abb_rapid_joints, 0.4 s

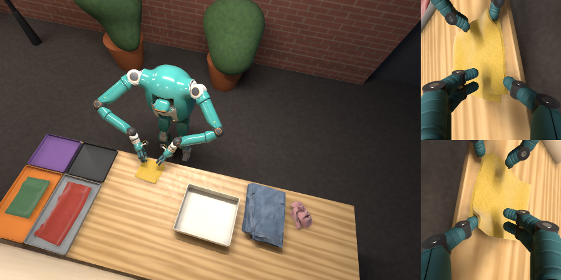R joints 65 53 -77 110 -139 40 -112, 490 -51 845, 47 49 -73, 77 17 61, 37, tips 0 -28 145, 12 27 147, -12 27 147. L joints 52 52 -62 112 -137 46 -125, 483 67 844, 47 -49 -73, -77 18 -62, 37, tips 0 28 145, 12 -27 147, -12 -26 147. Torso joints 486. Base. Camera 1102 514 2483, -48 -6 -87, -23 97 5
T_ROB_R: MoveAbsJ [64.8,52.9,-77.4,110.1,-139.3,39.6,-111.7], vmax, fine, tool0;
T_ROB_R: g_MoveTo 37.1;
T_ROB_R: Set_thumb [0.0,-27.5,145.4];
T_ROB_R: Set_index [11.5,26.6,146.7];
T_ROB_R: Set_middle [-11.5,26.7,146.6];
T_ROB_L: MoveAbsJ [52.0,52.1,-62.3,111.9,-137.0,46.0,-124.7], vmax, fine, tool0;
T_ROB_L: g_MoveTo 37.1;
T_ROB_L: Set_thumb [0.0,27.6,145.4];
T_ROB_L: Set_index [11.5,-26.7,146.6];
T_ROB_L: Set_middle [-11.5,-26.5,146.5];
Set_torso [486.3];
Set_base [0.0,0.0,0.0];

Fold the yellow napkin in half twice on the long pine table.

T_ROB_R: MoveAbsJ [64.0,54.0,-76.7,113.7,-140.9,41.8,-109.9], vmax, fine, tool0;
T_ROB_R: g_MoveTo 36.5;
T_ROB_R: Set_thumb [0.0,-27.4,145.5];
T_ROB_R: Set_index [11.5,26.1,146.7];
T_ROB_R: Set_middle [-11.5,26.4,146.5];
T_ROB_L: MoveAbsJ [51.1,53.3,-61.7,115.6,-138.3,47.7,-122.8], vmax, fine, tool0;
T_ROB_L: g_MoveTo 37.0;
T_ROB_L: Set_thumb [0.0,27.5,145.4];
T_ROB_L: Set_index [11.5,-26.5,146.6];
T_ROB_L: Set_middle [-11.5,-27.1,146.4];
Set_base [0.1,0.0,0.0];
